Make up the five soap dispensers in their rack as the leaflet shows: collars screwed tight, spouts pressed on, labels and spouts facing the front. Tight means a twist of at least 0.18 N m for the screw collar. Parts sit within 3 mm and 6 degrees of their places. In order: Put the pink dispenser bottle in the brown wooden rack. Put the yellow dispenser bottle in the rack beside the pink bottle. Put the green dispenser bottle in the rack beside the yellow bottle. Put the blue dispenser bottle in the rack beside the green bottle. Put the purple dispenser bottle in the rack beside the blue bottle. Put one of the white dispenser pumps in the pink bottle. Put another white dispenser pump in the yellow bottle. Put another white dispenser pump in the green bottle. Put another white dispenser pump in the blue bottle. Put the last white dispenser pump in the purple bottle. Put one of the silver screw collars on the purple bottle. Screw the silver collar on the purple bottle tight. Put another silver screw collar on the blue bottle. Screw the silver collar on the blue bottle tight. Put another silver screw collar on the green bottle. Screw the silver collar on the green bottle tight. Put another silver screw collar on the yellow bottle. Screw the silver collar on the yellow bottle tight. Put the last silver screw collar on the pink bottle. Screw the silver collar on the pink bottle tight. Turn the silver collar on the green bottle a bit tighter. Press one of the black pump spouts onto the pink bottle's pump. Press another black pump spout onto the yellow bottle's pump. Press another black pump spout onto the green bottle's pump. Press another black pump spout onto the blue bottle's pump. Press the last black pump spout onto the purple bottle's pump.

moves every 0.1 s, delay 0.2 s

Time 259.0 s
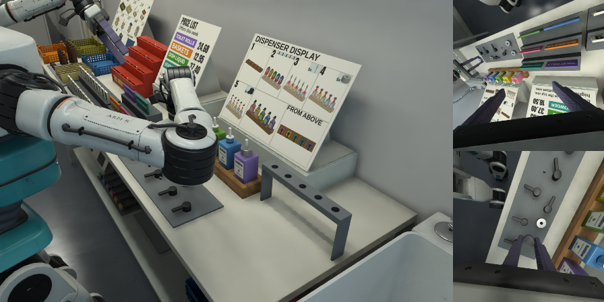C531 R473635451500600501563499577031e484573377 L412589560558578478467548582128e304561554

R508487511500483500500
R508488510500482499500
R508488510500482499500
R508488510500482500500
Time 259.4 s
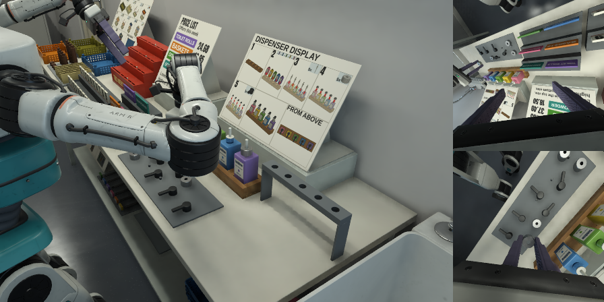C531 R477629456500600501540499592031e486573382 L412589560558578478467548582128e304560554

R508487510500482500500
R509487509500483499500
R508487509500483499500
R508487509500482500500
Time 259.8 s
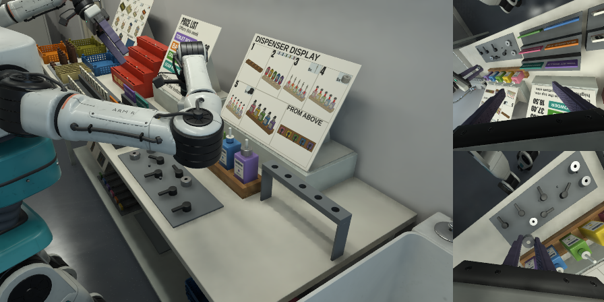C531 R481623461500600501509499600031e487572387 L412589560558578478467548582128e304560554

R508487510500482500500
R508487510500483500500
R508487510500482500500
R509487510500482499500e502488510
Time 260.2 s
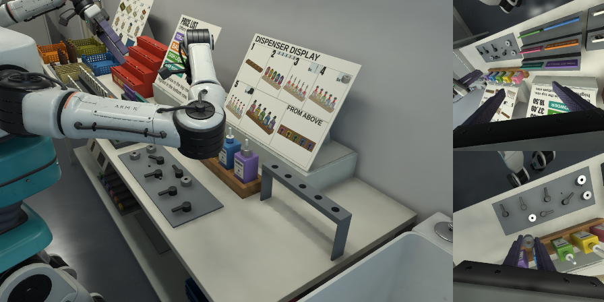C531 R484617465499600500482499598031e487570392 L412589560558578478467548582128e304560554

R510489510500483499500e501486509
R511489510500483500500e501491510
R511492510500482500500e501493511
R512494511500482499500e500493510
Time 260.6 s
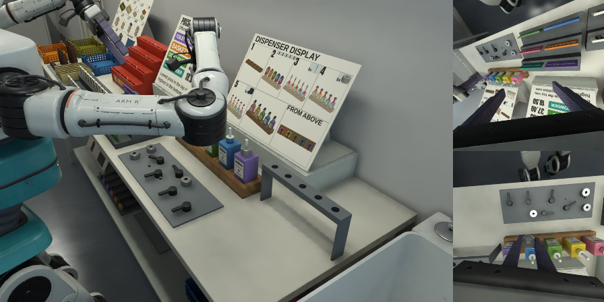C531 R488612469500600500459500591031e488565397 L412588560558578478468548582128e304560554

R513494512500482499500e500489510 Le500496500
R514497511500482500500e500493511
R516499512500482500500e499497512
R517500512501483499500
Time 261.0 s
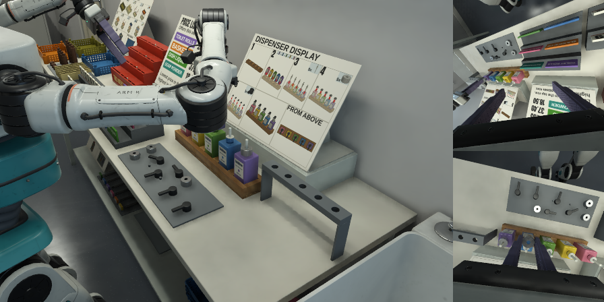C531 R493610474500600500435500576031e488562402 L412589559558578478468548582128e304560554

R515501511501484499500
R512504508500486499500
R507507505500490499500
R502508502500493500500
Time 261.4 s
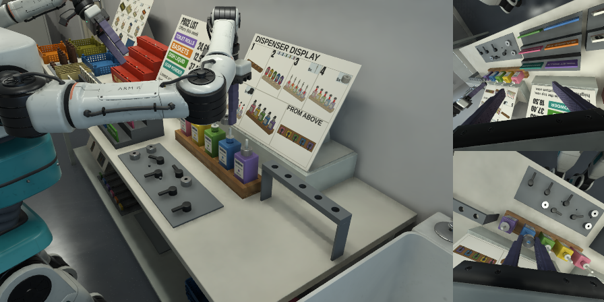C531 R500610479500600500418499557031e488562407 L412589560558578478467548582128e304561554

R500505500
hold
hold
hold
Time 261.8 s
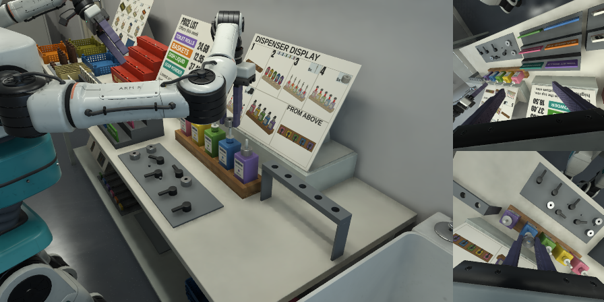C531 R501612480500600500413500549031e488563407 L412589560558578478468548582128e304561554

R500502499
R500504499500500501500
R500505500
R500505500
R500504500
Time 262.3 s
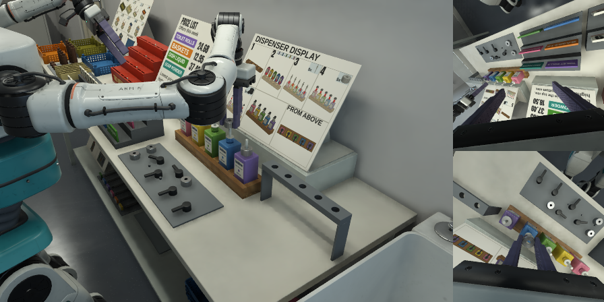C531 R501614480499600500413499550031e488563407 L412589560558578478468548582128e304561554

R500504500
R500505500
R500505500
R500505500
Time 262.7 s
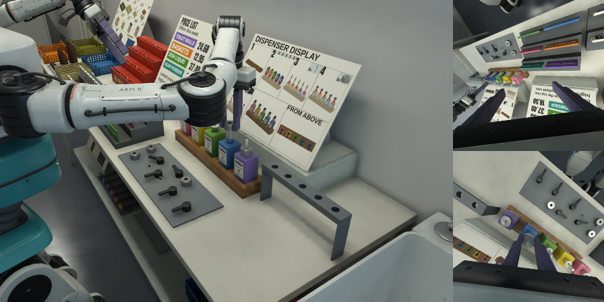C531 R501616480499600500413499550031e488564407 L412589560558578478468548582128e304561554

R500505500
R500504500
R500503500
R500502500
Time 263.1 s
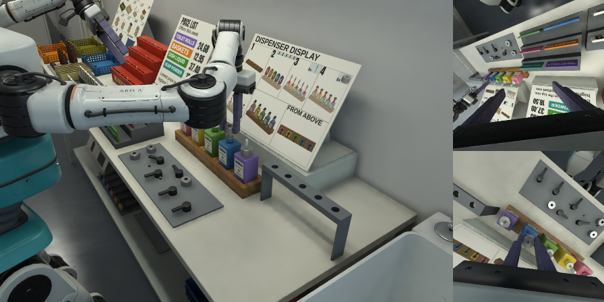C531 R501618480499600500413499550031e488565407 L412589560558578478468548582128e304561554

R500502500
R500502500
R500502500
R500503500
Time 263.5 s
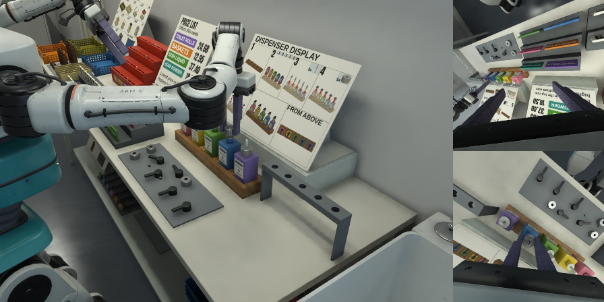C531 R501619480499600500413499550031e488565406 L412589560558578478468548582128e304561554

R500503500
R500503500
R500503500
R500503500
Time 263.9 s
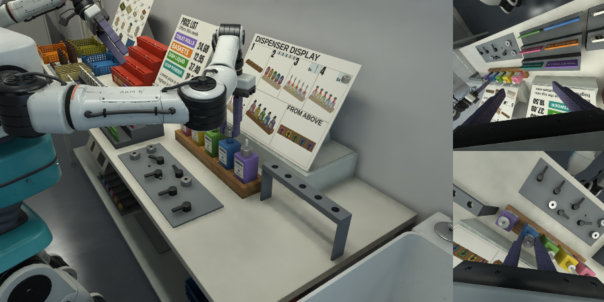C531 R501620480499600500413499550031e488566406 L412589560558578478468548582128e304561554

R500502500
R500502500
R500502500
R500502500
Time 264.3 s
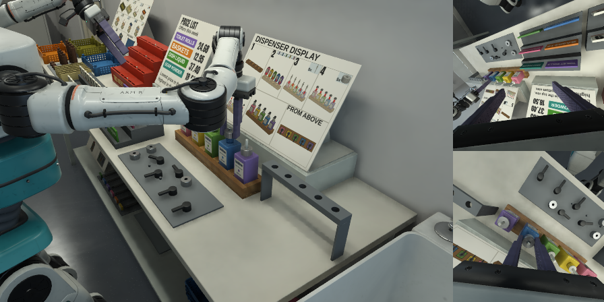C531 R501621480499600500413499550031e488566406 L412589560558578478468548582128e304561554

hold
R500501500
R500502500
R500502500
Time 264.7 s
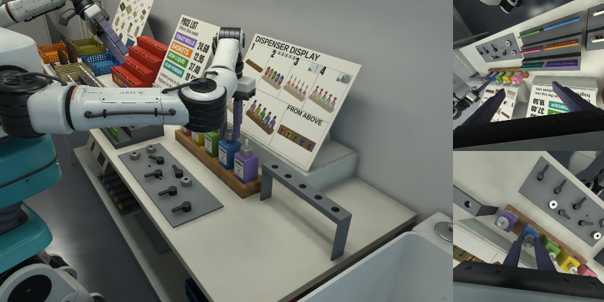C531 R501622480499600500413499550031e488566406 L412589560558578478468548582128e304561554

R500502500
hold
R500501500
R500502500
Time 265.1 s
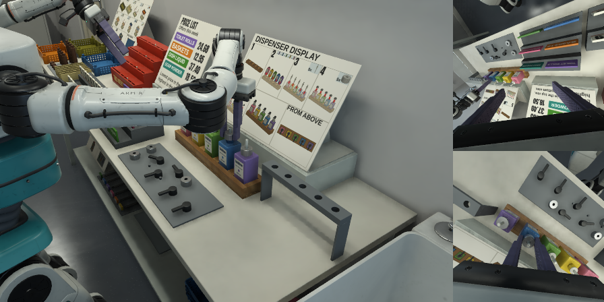C531 R501623480499600500413499550031e488567406 L412589560558578478468548582128e304561554

hold
R500502500
R500503500
hold
R500500500
hold
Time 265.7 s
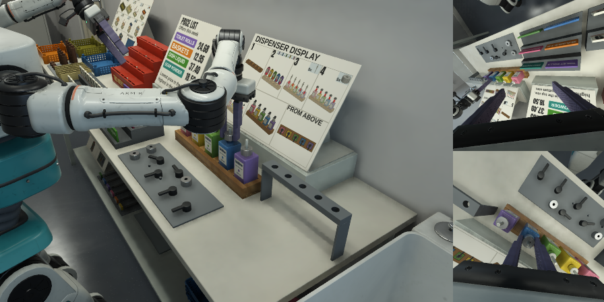C531 R501623480499600500413499550031e488567406 L412589560558578478468548582128e304561554

hold
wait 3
R500501500500510500500
R500501500500528500500
R500501500500541500500
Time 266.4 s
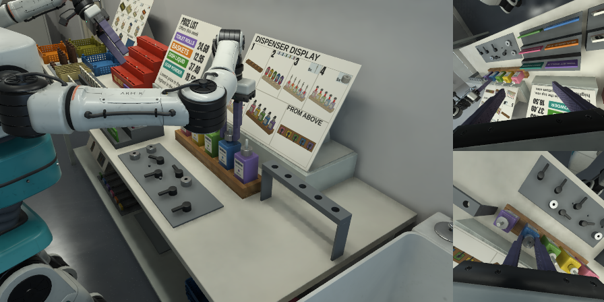C531 R501623480499600500416499555031e488567406 L412589560558578478468548582128e304561554

R500502500500544500500
R500501501500545500500
R500501501500545500500
R501501500500545500500
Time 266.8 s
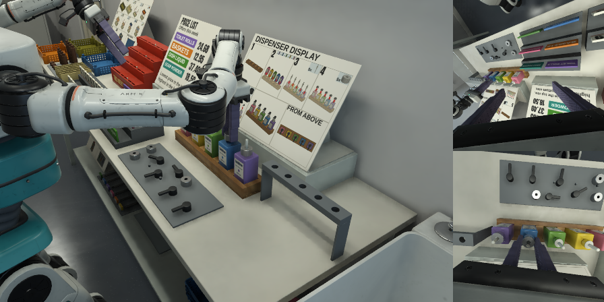C531 R501623480499600500467499595031e488568406 L412589560558578478468548582128e304561554

R501502500500545500500
R501501500500545500500
R501501501500544500500
R501501501500544500500
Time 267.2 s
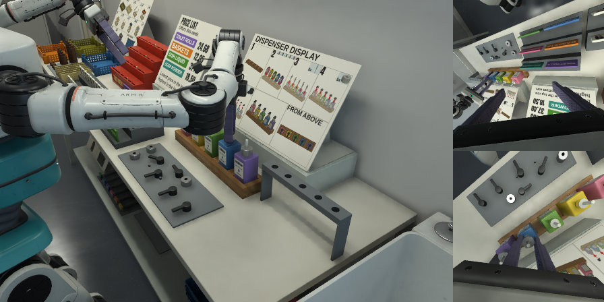C531 R501623480499600501535500594031e488568407 L411589560558578478468548582128e304561554

R500501500500545500500
R500501500500545500500
R501501500500545500500
R501501500500545500500
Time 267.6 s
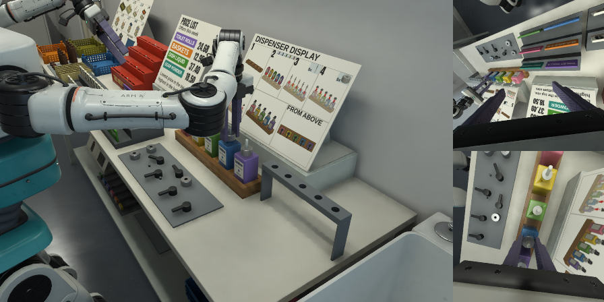C531 R501623479500600501587500550031e488569407 L412589560558578478468548582128e304561554

R500501500500545500500
R500501500500545500500
R501501500500545500500
R501501500500544500500
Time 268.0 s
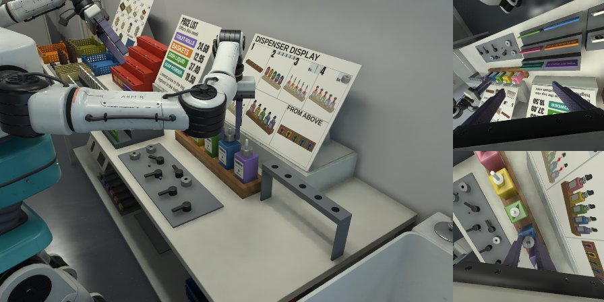C531 R501623479500600500599500483031e487570407 L412589560558578478468548582128e304561554

R500501500500544500500
R500501500500545500500
R501501500500545500500
R501501500500545500500
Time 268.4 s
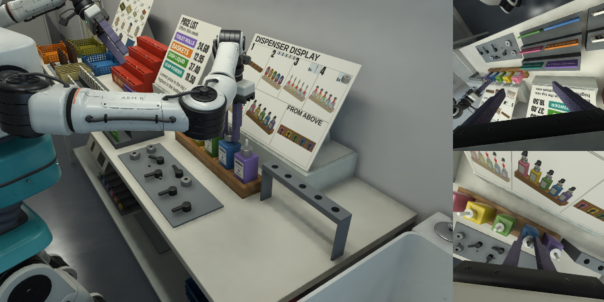C531 R501623479500600500565500424031e487571407 L412589560558578478468548582128e304561554

R500501500500545500500
R500501500500545500500
R501501500500545500500
R501501500500544500500
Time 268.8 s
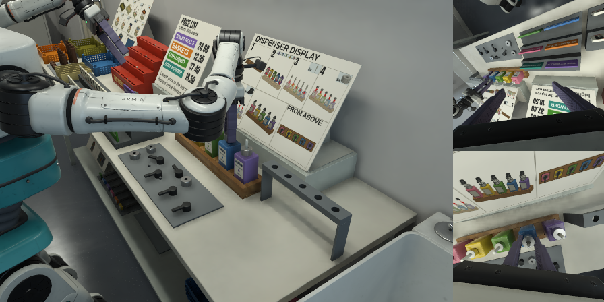C531 R501623479500600500501500400031e487572407 L412589560558578478468548582128e304561554

R500501500500544500500
R500501500500545500500
R500501500500545500500
R500501501500545500500
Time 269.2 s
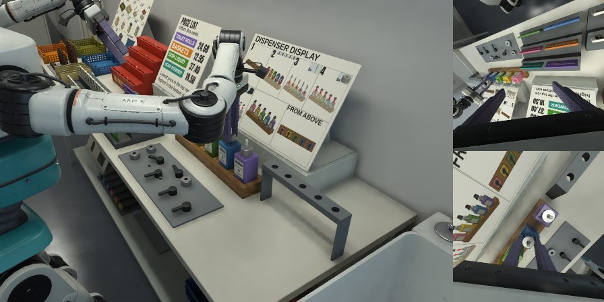C531 R501624479500600500438500422031e487573407 L412589560558578478468548582128e304561554

R500501501500545500500
R500501500500537500500
R501501500500520500500
hold
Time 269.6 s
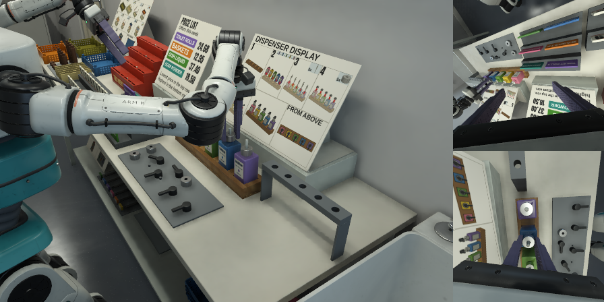C531 R501624480499600500403499475031e487574407 L412589560558578478468548582128e304561554

hold
R500501500500500500514
R500501500500500500510
hold
hold
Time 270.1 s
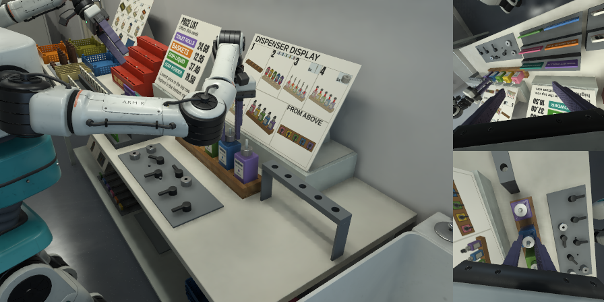C531 R501624480499600500402499480031e487574407 L412589560558578478468548582128e304561554

hold
hold
R500500501500498500500
R500500501500482500500
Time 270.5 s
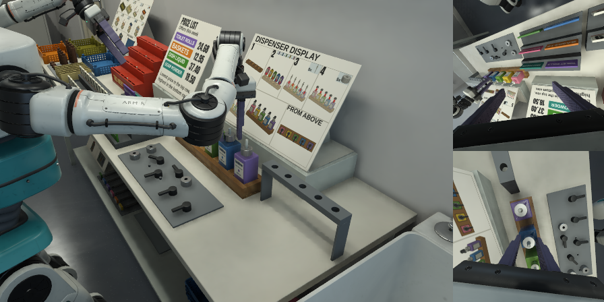C531 R501624480499600500402499480041e487574407 L412589560558578478468548582128e304561554

R500500500500461500500
R501500500501450500500
R501500500501448500500
R500500500500448499500
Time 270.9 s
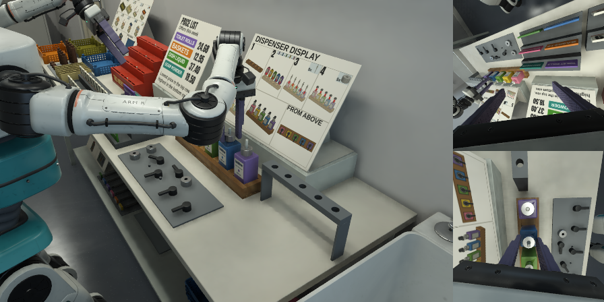C531 R501624480499600499417499444041e487573407 L412589560558578478468548582128e304561554

R500500500500448499500
R500499500500448500500
R500500500500448500500
R500500501500448500500
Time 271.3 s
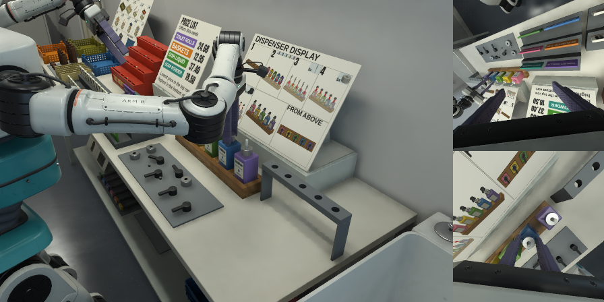C531 R501624479500600499483499401041e487572407 L412589560558578478468548582128e304561554

R500500500500448500500
R500500500501448500500
R500500500501448500500
R500500500500448500500
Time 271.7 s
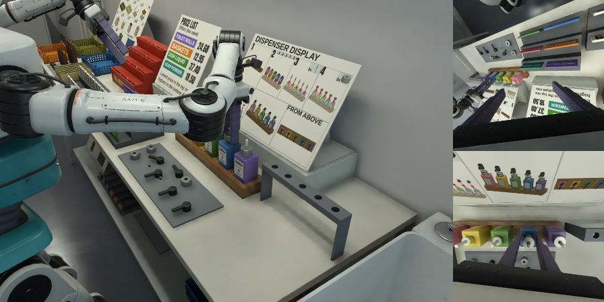C531 R501624479500600500559499420041e487572407 L412589560558578478468548582128e304561554

R500500500500447500500
R500500500500447500500
R500500500500448500500
R499500500500448500500
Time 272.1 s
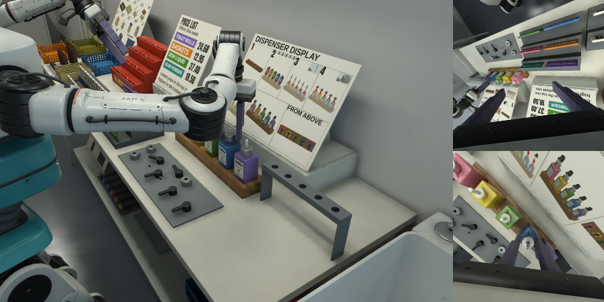C531 R501624479500600500600500498041e487571407 L412589560558578478468548582128e304561554

R499500500501448500500
R500500500501448500500
R500500500500448500500
R500500500500448500500
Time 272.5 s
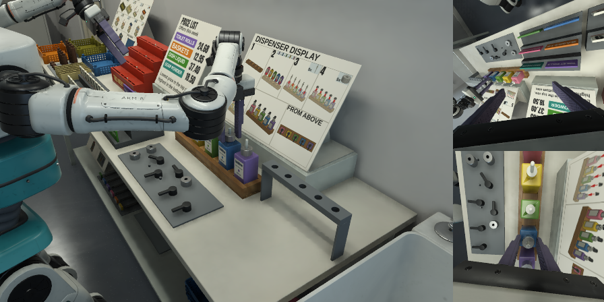C531 R501624479500600501578499563041e487570406 L412589560558578478468548582128e304561554

R500500500500448500500
R500500499500448500500
R500500500500448500500
R500500500500448499500
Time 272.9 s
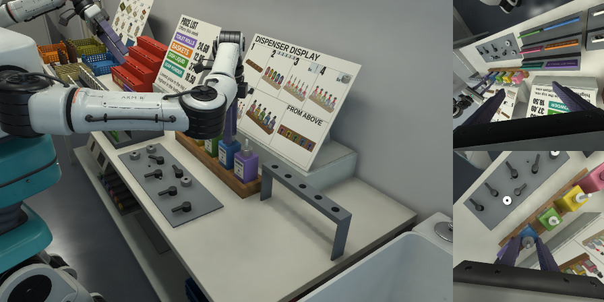C531 R501624480499600501508499600041e487570406 L412589560558578478468548582128e304561554

R500500500500448499500
R500500500500448500500
R500500500500449500500
R500500500500466500500
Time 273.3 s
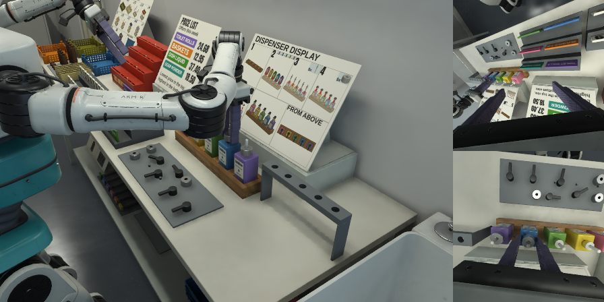C531 R501624480499600500427499568041e488569406 L412589560558578478468548582128e304561554

R500500500500487500500
hold
R500500500500500500460
hold
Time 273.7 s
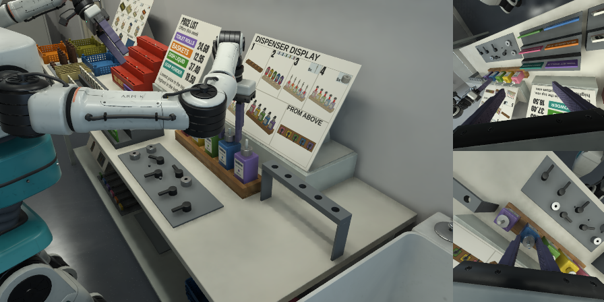C531 R501624480499600500409499542041e488569406 L412589560558578478468548582128e304561554

hold
hold
hold
hold
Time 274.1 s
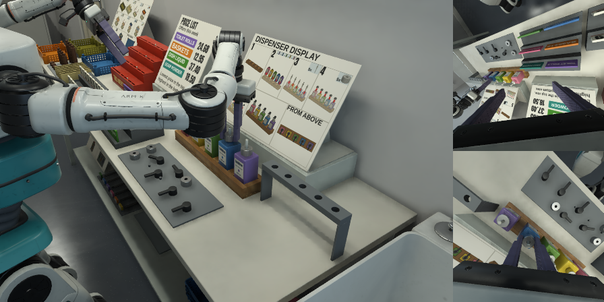C531 R501624480499600500410499543031e488569406 L412589560558578478468548582128e304561554

R500501500500508500500
R500501500500525500500
R500502500500540500500
R500502500500545500500
R500501500500545500500
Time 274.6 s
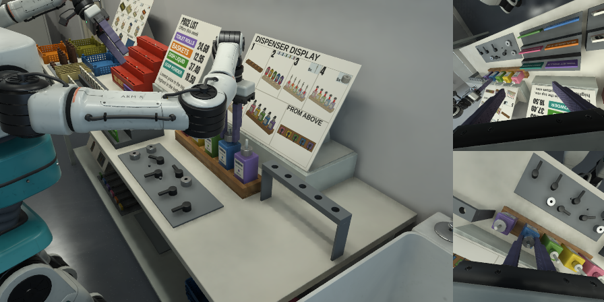C531 R501624480499600501430499571031e488570406 L412589560558578478468548582128e304561554

R500501500500545500500
R500501500500545501500
R500501500500546501500
R500501501500546500500
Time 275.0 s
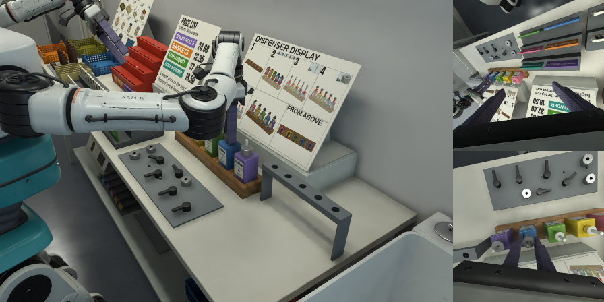C531 R501624480499600501492499600031e487570406 L412589560558578478468548582128e304561554

R500501501500545500500
R500502501500545500500
R500501501500546501500
R500501501500546501500
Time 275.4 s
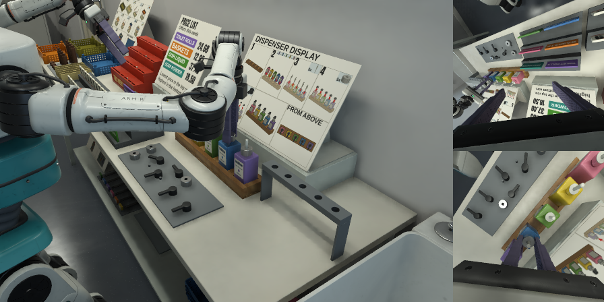C531 R501624479500600501558499581031e487571407 L412589559558578478468548582128e304561554

R500501501500545500500
R500501501500545500500
R500501500501545500500
R500501500501545500500
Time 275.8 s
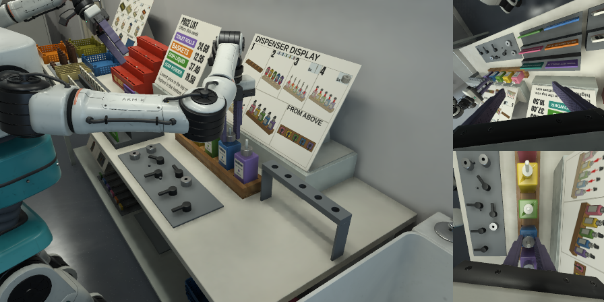C531 R501624479500600500597500524031e487572408 L412589560558578478468548582128e304561554

R500501501500546500500
R500501501500546500500
R501501501501545500500
R501501500501545500500
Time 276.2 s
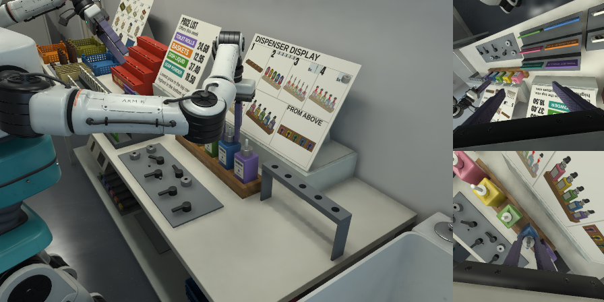C531 R501624479501600500590499456031e487573408 L412589560558578478468548582128e304561554

R501501501500546500500
R500501501500546500500
R500501501500545500500
R501501500501545500500
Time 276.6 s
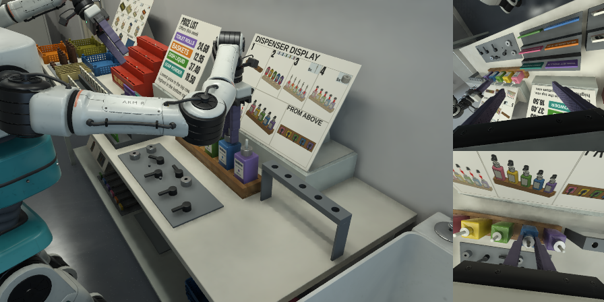C531 R501624479500600499540499408031e487574408 L412589560558578478468548582128e304561554

R501501500501545500500
R501501500500546500500
R500501501500546500500
R500501500500545500500
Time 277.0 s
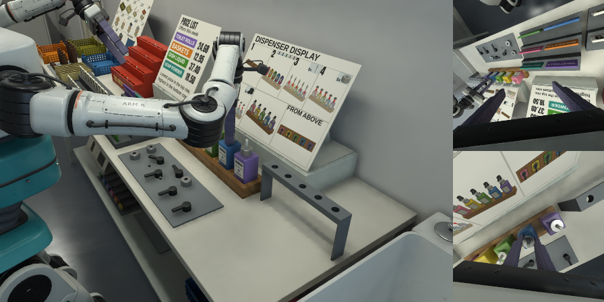C531 R500624479500600499472499404031e487575408 L412589560558578478468548582128e304561554

R501501500500545500500
R501501500500546500500
R500501500500546500500
R500501500500541499500
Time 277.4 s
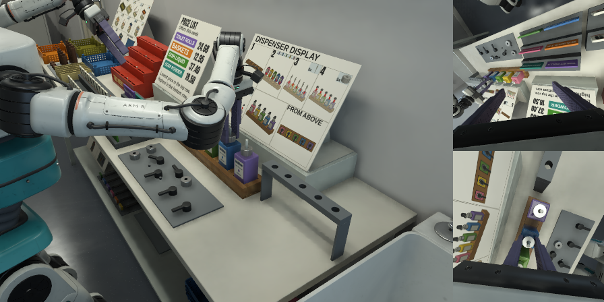C531 R501624480499600499416499445031e486577409 L412589560558578478468548582128e304561554

R500501500500524499500
hold
hold
R501501500500500500514
